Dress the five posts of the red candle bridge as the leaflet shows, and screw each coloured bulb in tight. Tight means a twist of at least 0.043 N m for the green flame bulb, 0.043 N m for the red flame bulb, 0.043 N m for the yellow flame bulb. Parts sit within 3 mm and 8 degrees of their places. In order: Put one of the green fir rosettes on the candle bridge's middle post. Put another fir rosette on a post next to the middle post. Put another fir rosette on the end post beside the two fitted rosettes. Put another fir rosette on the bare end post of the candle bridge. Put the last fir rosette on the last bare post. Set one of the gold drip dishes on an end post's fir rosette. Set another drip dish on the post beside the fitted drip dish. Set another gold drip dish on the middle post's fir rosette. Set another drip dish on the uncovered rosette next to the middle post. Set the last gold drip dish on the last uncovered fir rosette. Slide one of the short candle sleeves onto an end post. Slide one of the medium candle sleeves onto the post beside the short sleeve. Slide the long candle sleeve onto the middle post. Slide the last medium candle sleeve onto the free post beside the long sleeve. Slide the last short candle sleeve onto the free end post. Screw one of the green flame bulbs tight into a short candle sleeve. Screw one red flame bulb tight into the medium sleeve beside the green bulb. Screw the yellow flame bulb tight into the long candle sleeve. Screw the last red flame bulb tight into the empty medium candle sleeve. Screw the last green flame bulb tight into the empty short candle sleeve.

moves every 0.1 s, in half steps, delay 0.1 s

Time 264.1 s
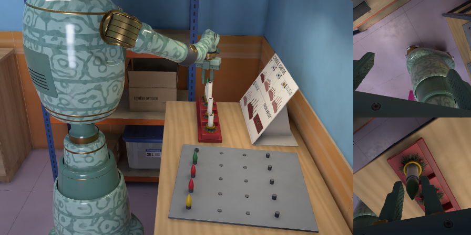C528 R542685685503600502597497474027e513624618 L427665723502600500572499431110e356599732

hold
R499498499500500500487
hold
R500500500
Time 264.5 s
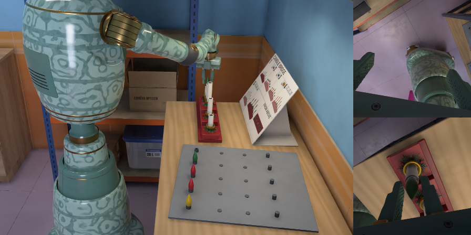C528 R542685684503600502597498476018e513624617 L427665723502600500572499431110e356599732

hold
hold
R500500500500500500494
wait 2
R500500500500546500500
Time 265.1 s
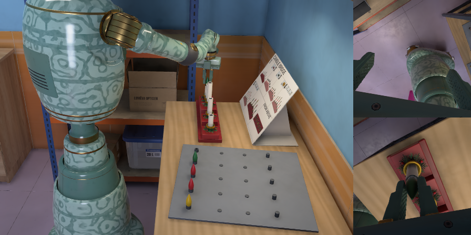C528 R542685684503600502597497476018e513623618 L427665723502600500572499431110e356599732

R500500500500592500500
R500500500500612500500
R500500500500614500500
R500500500501614499500
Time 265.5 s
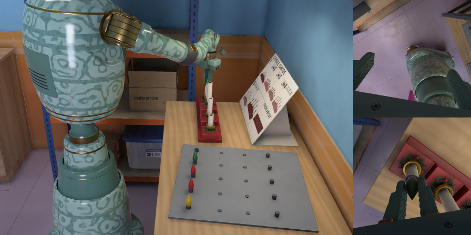C528 R542685684503600499556497417018e513624618 L427665723502600500572499431110e356599732

R500500500501614499500
R500500500501614501500
R500500500501612501500
R500500500500612500500
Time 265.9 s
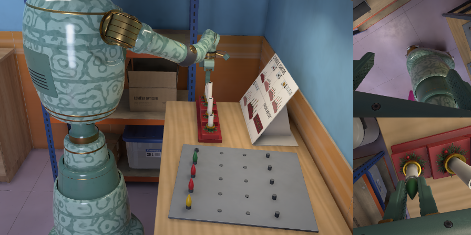C528 R542685684502600497476498403018e512625618 L427665723502600500572499431110e356599732

R500500500500612500500
R500500500500612500500
R500500500500612500500
R500500500500612500500e501500499
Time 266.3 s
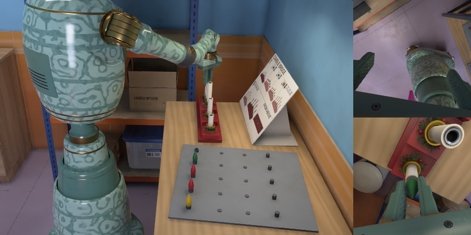C528 R541685684499600497413497452018e511626619 L427665723502600500572499431110e356599732

R500500500500612500500
R500500500500614500500
R500500500500612500500
R500500500500612500500
